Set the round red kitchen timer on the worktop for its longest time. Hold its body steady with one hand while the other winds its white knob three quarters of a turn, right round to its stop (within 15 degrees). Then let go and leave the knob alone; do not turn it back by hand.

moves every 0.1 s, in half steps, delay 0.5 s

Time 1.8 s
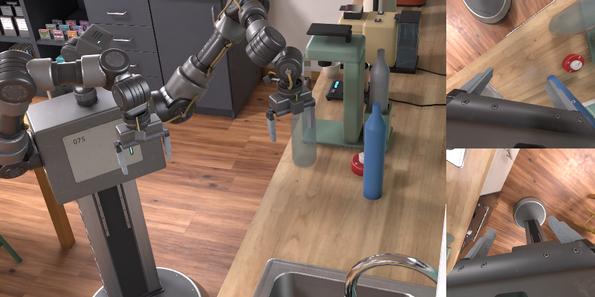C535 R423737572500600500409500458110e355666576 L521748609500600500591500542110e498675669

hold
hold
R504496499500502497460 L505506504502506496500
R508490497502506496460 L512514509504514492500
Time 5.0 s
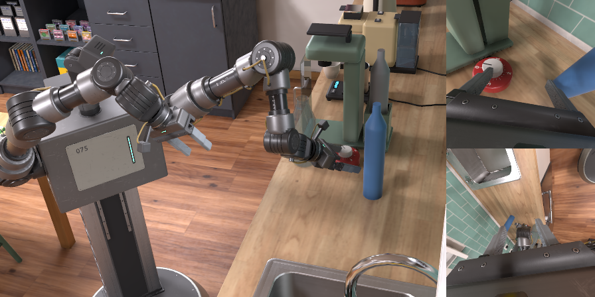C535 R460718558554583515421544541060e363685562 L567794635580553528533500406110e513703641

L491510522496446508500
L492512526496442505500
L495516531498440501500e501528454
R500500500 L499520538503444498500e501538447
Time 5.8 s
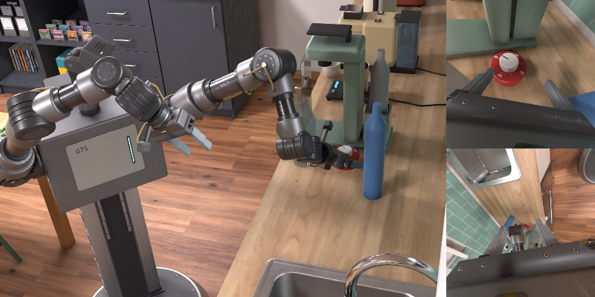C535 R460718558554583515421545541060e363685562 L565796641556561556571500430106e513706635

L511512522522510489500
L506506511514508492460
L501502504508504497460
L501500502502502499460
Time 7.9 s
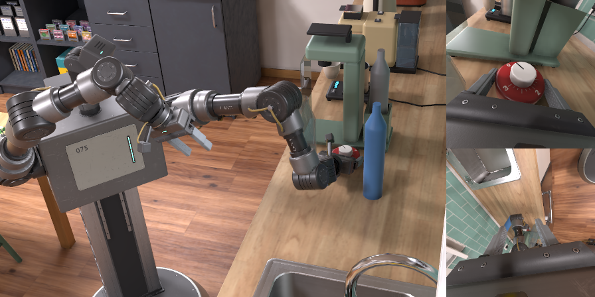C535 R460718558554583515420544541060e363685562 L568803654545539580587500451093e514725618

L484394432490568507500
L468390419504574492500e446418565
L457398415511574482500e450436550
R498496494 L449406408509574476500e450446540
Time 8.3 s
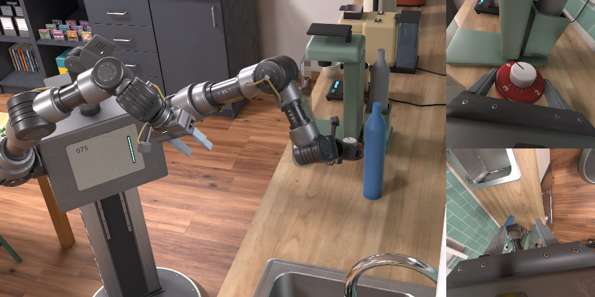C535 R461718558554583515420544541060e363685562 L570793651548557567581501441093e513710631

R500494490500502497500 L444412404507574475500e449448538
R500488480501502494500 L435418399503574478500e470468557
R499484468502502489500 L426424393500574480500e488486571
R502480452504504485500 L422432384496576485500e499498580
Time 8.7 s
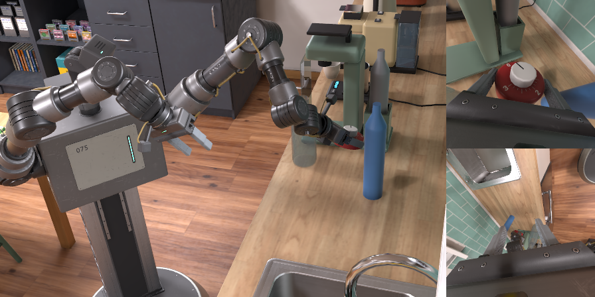C535 R460718558554583515420544541060e363685562 L568776640566563540552500415093e505689650

R509480441503506480500 L418438376496576485500e506506575
R518486437504508475500 L416448376500574480500
R528498440505510469500 L415460379503568470500e535530514
R537516453506510468500 L421470387509560458500e532524469
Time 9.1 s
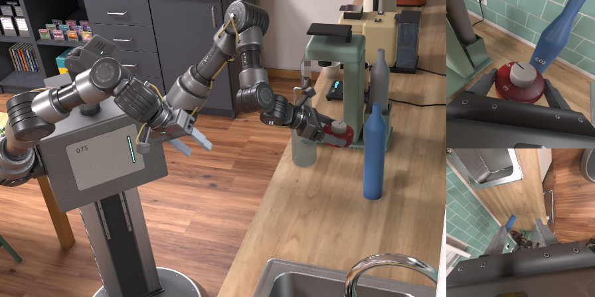C535 R460716555556582515422546542060e362685561 L556757619588548499499500400093e496680658

R544532465507508470500 L425478392514554448500e520514433
R546542486505506474500 L431488400519548441500e505504412
R546546498505506476500 L429494401522546439500e508512410
R544546512503504480500 L432500401528542440500e519526419
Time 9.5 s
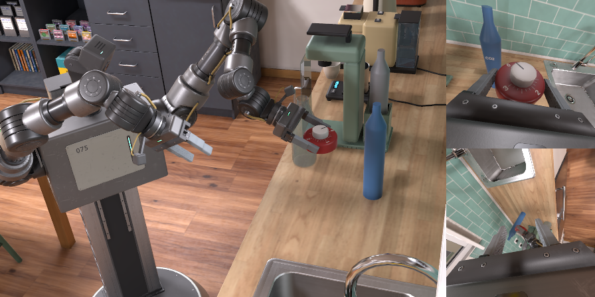C535 R463713545567573514431555546060e359688554 L540746596582538456452504413093e496681671

R544548515503504483500 L433506400530538440500e541546437
R543548518502504486500 L437512402533534443500
R541548519503504488500 L442516408532530446500
R533540518 L452516421530524453500
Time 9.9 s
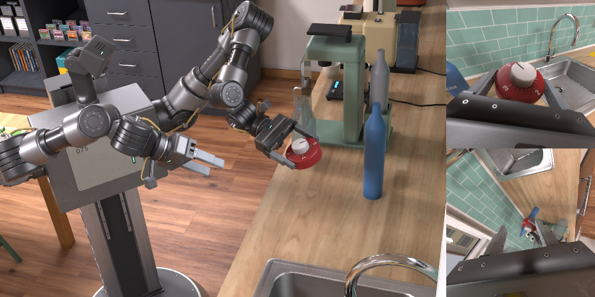C535 R471720539580558513445565552060e356699542 L526742576571517432430533436093e499683661

R526532515501500494500 L461514437525518464500
R518522514 L472512456518512474500
R509516508 L481508471513506483500
R502506503
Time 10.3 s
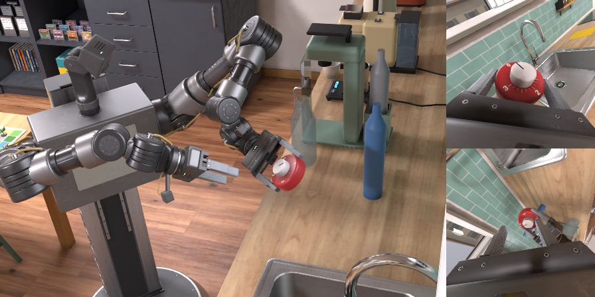C535 R480729542586549511453569555060e358710536 L513743557557508418438570464093e504689647

L496502495
hold
hold
hold
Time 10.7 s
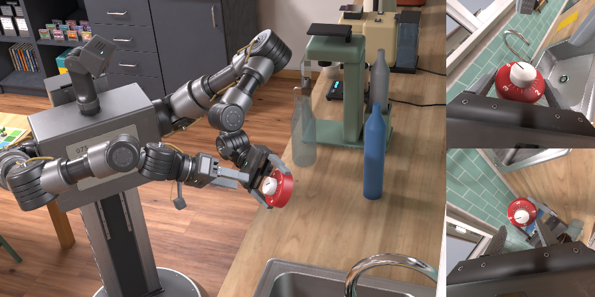C535 R485735544588546511456570556060e362716534 L507746545550509414454587483093e510698642

hold
hold
R497498502
hold
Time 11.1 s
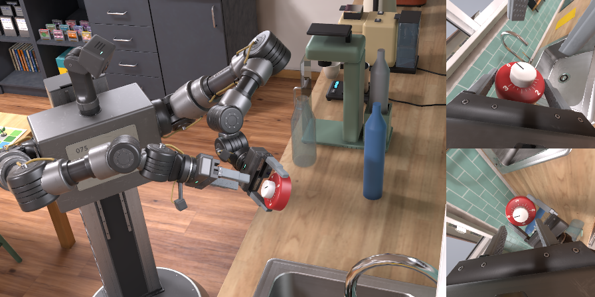C535 R485736545588546511456570556060e362716534 L506746544550510414455588484093e509698640

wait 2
R507504500
R520510500
R538522501
R552528504
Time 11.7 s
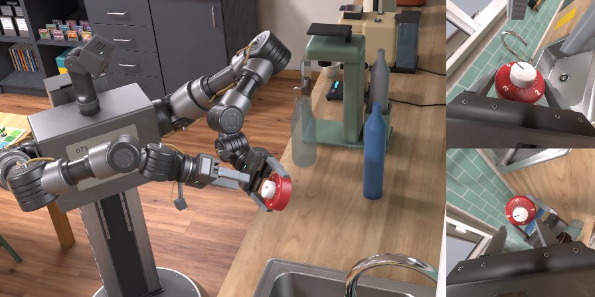C535 R485735545588546511456570556060e362716534 L506746544550510414455588484093e509698640

R559534506
R559532506
R546524506
R531516505
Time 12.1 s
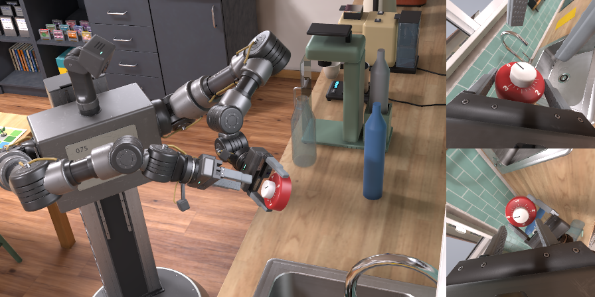C535 R488737545588546511456570556060e364717535 L506746544550510414455588484093e509698640

R514508502
hold
hold
R498498501500500500460
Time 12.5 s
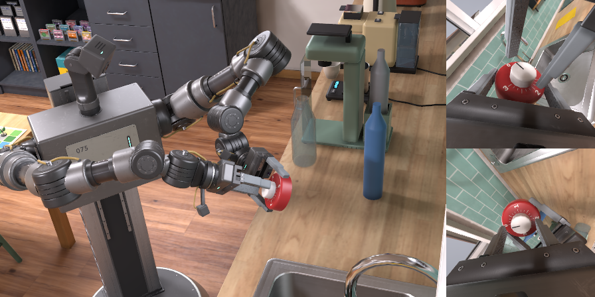C535 R499743546588546512455570555060e374720541 L506746544550510414455588484093e509698640

R498498501500500500460
R500498503500500500460
R498500501500500500460
R500498500500500500460
R500498500500500500490
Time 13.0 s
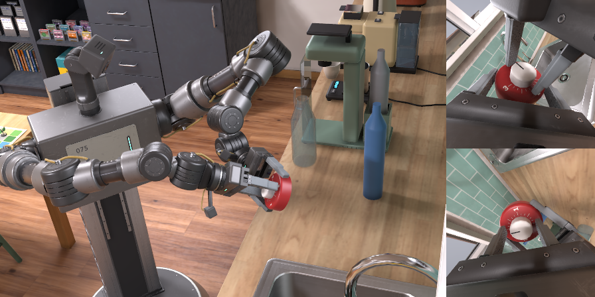C535 R502745546588546511456570556060e378722544 L506746544550510414455588484093e509698640

R500498500500502500490
R500498500507504500490
R500498500516508501500
R500498500532518503500
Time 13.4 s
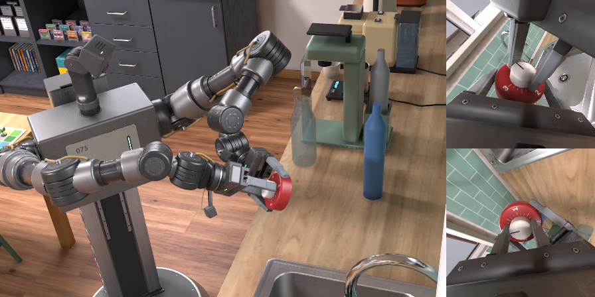C535 R502745546588546511456570556043e378722544 L506746544550510414455588484093e509698640

R500498500548526504500
R500498500568536507500
R500498500582544509500
R500498500593550511500
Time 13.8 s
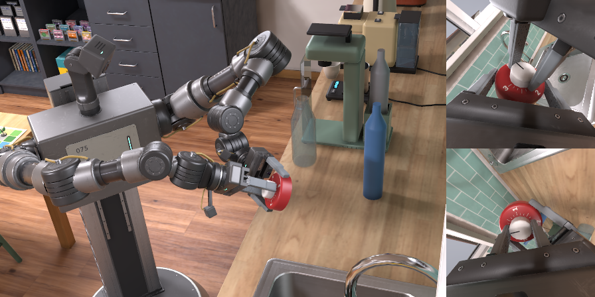C535 R502745546588547511456568558042e378722544 L506746544550510414455588484093e509698640

R500498500600552511500
R500498500602554509500
R499498498602554509500
R499498498601554512500
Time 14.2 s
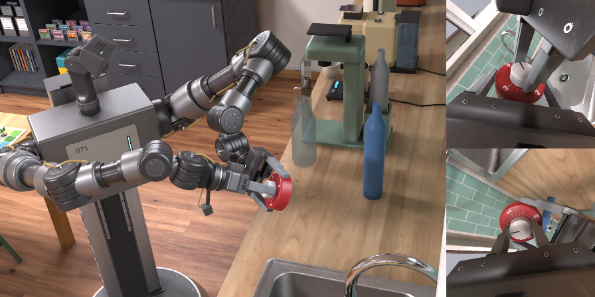C535 R502745546588547511467541585042e379725543 L506746544550510414456588484093e509698640

R500498497601554512500
R502498499603554511500
R499498498603554511500
R499498498603554511500e517530510
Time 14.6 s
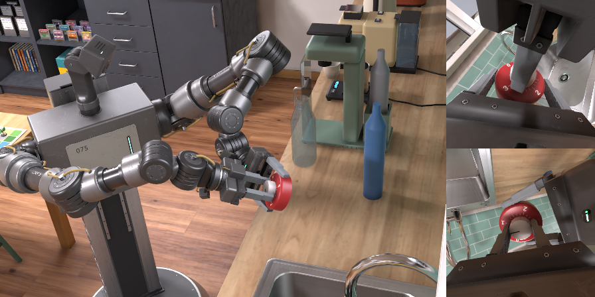C535 R502745546588547511499477597042e382730543 L506746544550510414456588484093e509698639

R499498498600554511500
R499498498600554511500 L497498502
R500498497601554512500
R500500497603554511500e508518507
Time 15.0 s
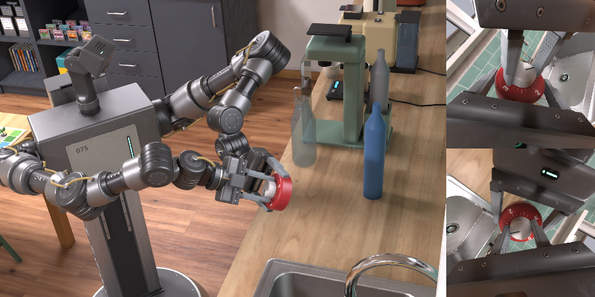C535 R502745546588547512533424556042e385736545 L506746544550510414456588484093e509698639

R500500497603556511500e505512504
R499500498600556511500e500508497
R499498498601556512500e496500498
R500498497600556511500e498502497
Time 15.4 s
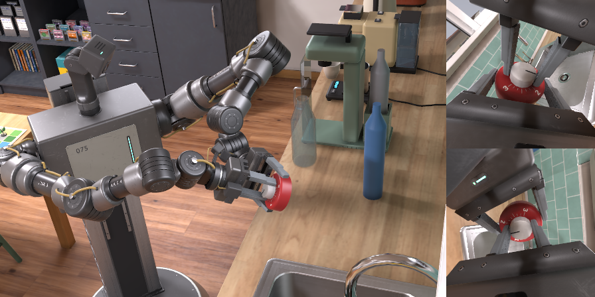C535 R502745546588547511548414484042e388741547 L506746544550510414456588484093e509698639

R500498497600554511500e499504498
R500500497597554510500e502508499
R500500497593552511500e501506502
R502500499579544509500e500504500
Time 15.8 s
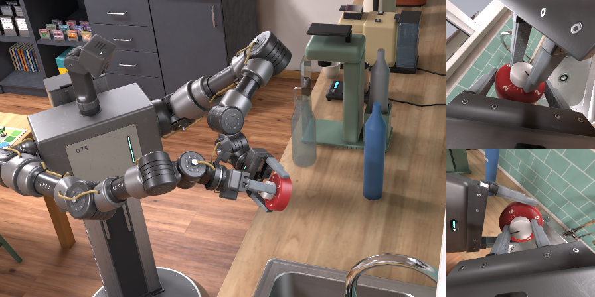C535 R502745546587547512537452420042e389742548 L506746544549510414456588485093e509698639

R500500500563536508500
R500498500544526505500e497504500
R500500500527516503500
R502500499513508500500
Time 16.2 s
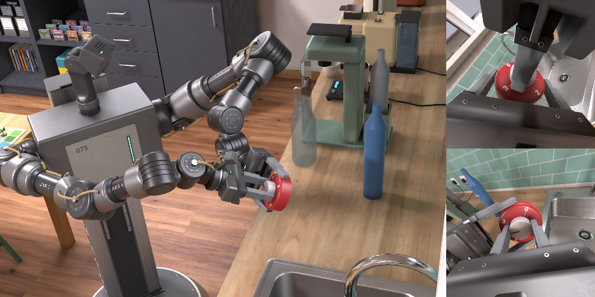C535 R502745546588547512505516401042e389742548 L506746544549510414456588485093e509698640

hold
hold
R500498500500502500518
hold
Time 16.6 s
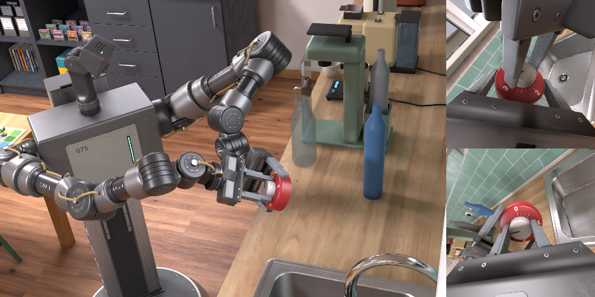C535 R502745546588547512483552417042e389743548 L506746544549510414455588484093e509698640

hold
hold
R496498501
R484490499
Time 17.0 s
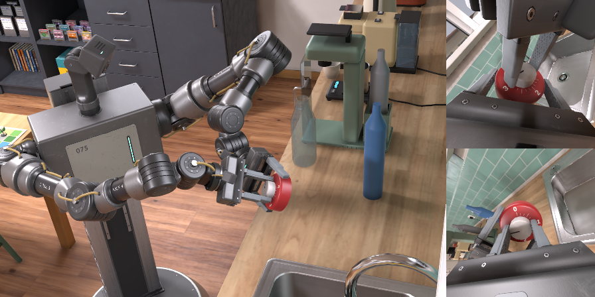C535 R502745546588546512482555418042e389743548 L506747544549511414455588485093e509698640

R464480495e473496470
R431464494e445492446
R401454494e422482428
R380450496e407478425 L500496507497500502500
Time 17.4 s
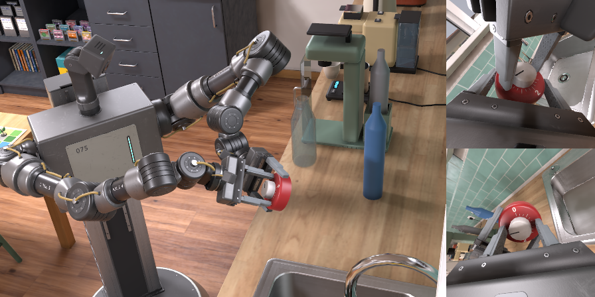C535 R502745546588546511481555419060e389743548 L506746544550510414455588484093e509698640

R380452499e406470433 L507492517492498509500
R405466503e424474452 L519488536484494519500
R438476506e445476469 L529486553479488528500
R469490505 L542484571473482540500
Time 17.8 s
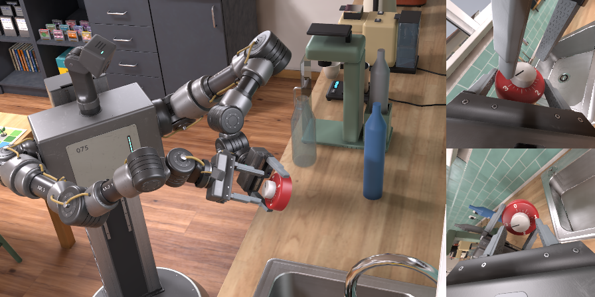C535 R494740545588546511481555419060e384743543 L506746544550510414455588484093e509698639

R487494502 L551482582468476548500
L561484592466468555500
L567486597466462558500e449434538
L571492599470458560500
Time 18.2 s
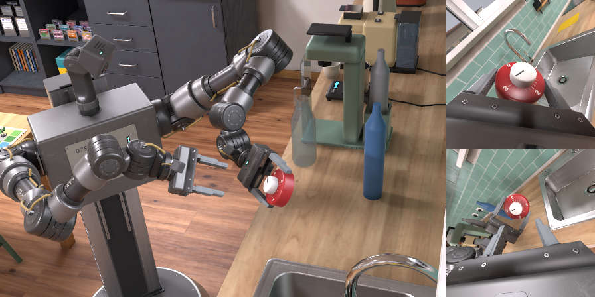C535 R473732545588546511481555419060e367738530 L508745548551508414448583478093e511699643

L571498599474456562500
L574506600478452561500
L573512602481450559500
L577522607487442550500
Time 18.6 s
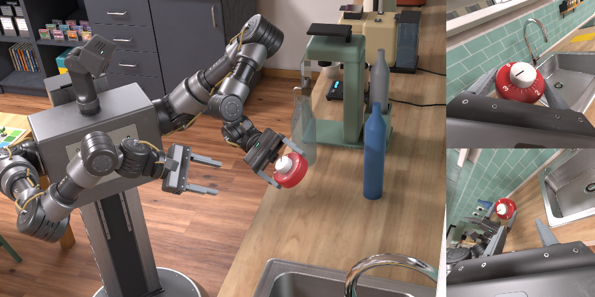C535 R471731545588547511481555419060e364737528 L518743564561510422431555453093e505690650

L579530613493436540500
L583540623497428527500
L582550624501424519500e475474446
L582560621504422515500e485482422
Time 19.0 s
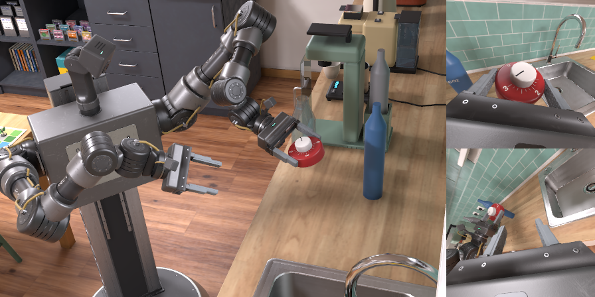C535 R471731545588547511481555419060e364737528 L531743583575526439434517427093e501685665

L578566616502420516500
L571574609500422520500
L563582605497422522500e533536443
L555588598495424524500e534542448
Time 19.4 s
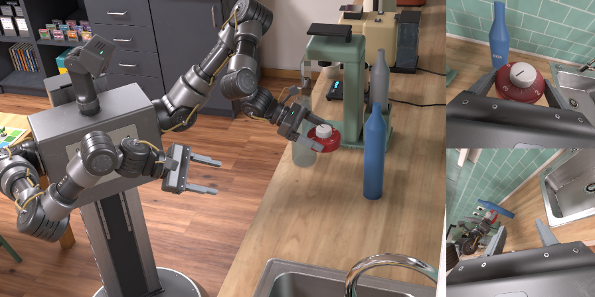C535 R471731545588546511481555419060e364737528 L547750605586543471469499405093e500684672

L548592592493424520500e542554452
L535598584492424513500e552572449
L523602578498426504500e545578422
L509598566512434489500e533590386
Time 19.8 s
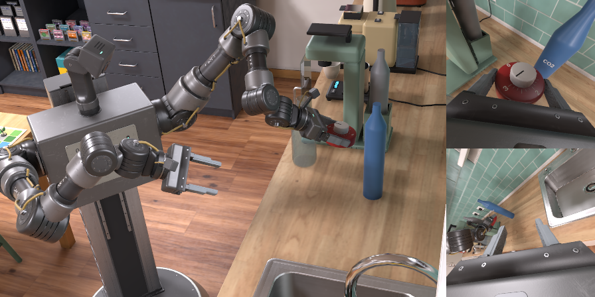C535 R470731545588546511481555419060e364737528 L561764627583554516519499402093e501684660

L496582548528448477500
L485564531537466473500
L480550520535480477500
L485536514522490486500
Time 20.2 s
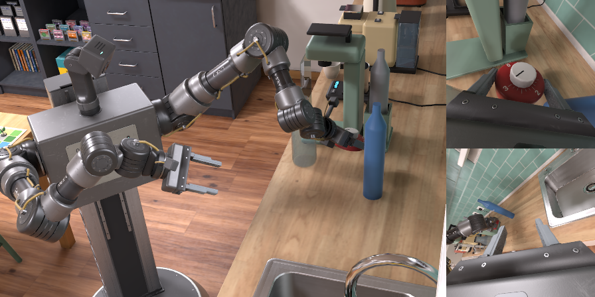C535 R471731545588546511481555419060e364737528 L570782644558565549565500424093e509694650

L490526510511496494500
L495516504
L496510501502500499514
L497504500500500500513
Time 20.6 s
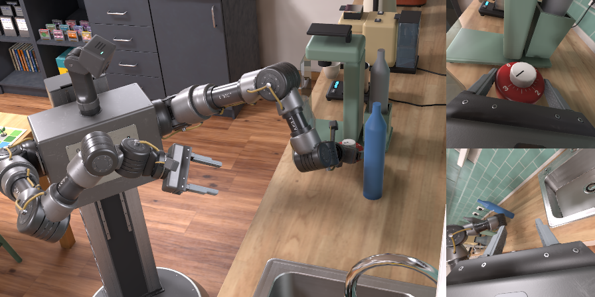C535 R471731545588547511481555419060e364737528 L569798653546546576586500448093e514714628

R499500498
hold
L500500500
L496496495495496504500
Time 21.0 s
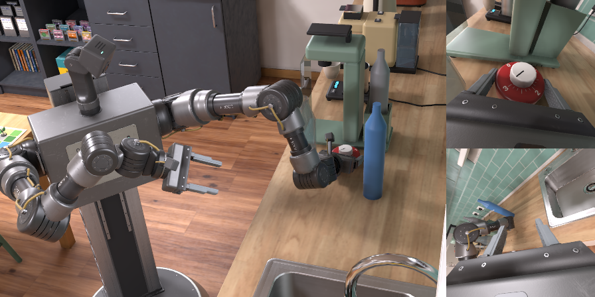C535 R471731545588547511481555419060e364737528 L568804654545539580587500451093e515725619

L493490488488492507500
L489474471472488513500
L489458458463492517500
L496436448465516521500
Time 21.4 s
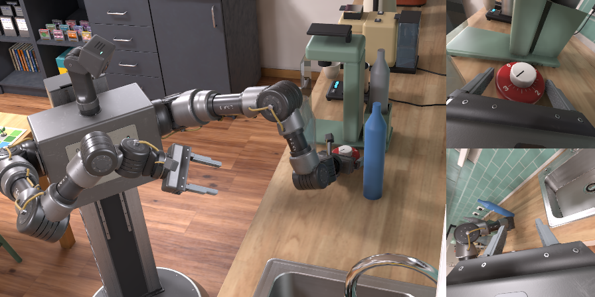C535 R471731545588546511481555419060e364737528 L567804654545538580587500451106e515725619

L504422448475542516500
L504416452487552510500
L501420462495548504500
L501440474498534501500
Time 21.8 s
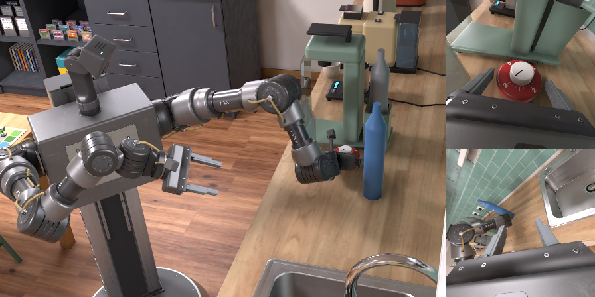C535 R471731545588547511481555419060e364737528 L566801651539550577590500456106e515721622

L501464484497518502500
L500484493
L500496497498502501500
hold
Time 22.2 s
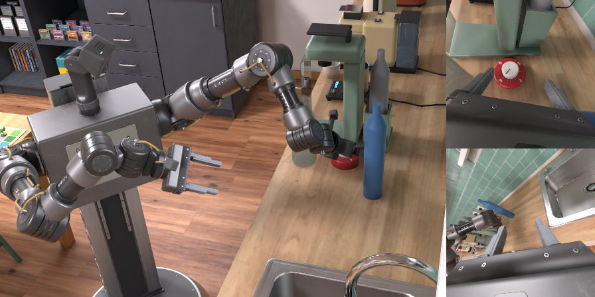C535 R471731545588546511481555419060e364737528 L567786641550565558576500435106e510702636

hold
hold
hold
hold
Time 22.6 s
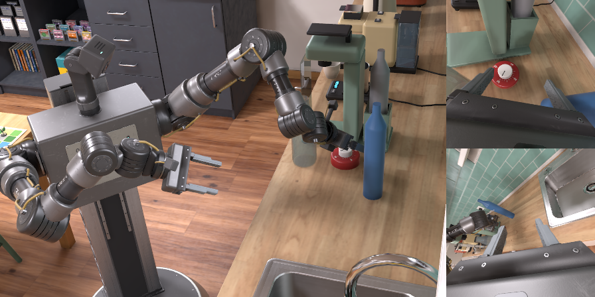C535 R471731545588546511481555419060e364737528 L567780638555566551568500426106e507694642

hold
hold
hold
hold
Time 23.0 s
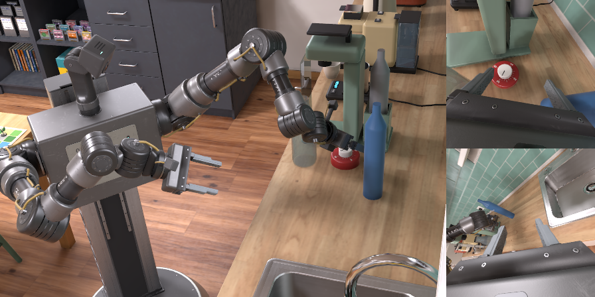C535 R471731545588546511481555419060e364737528 L567780638556566550567500426106e507694643

hold
hold
hold
hold
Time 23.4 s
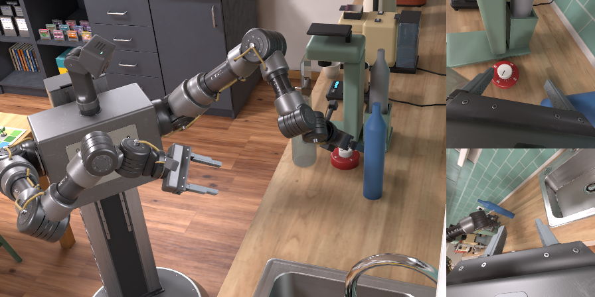C535 R471731545588546511481555419060e364737528 L567780638555566550567500426106e507694643

done
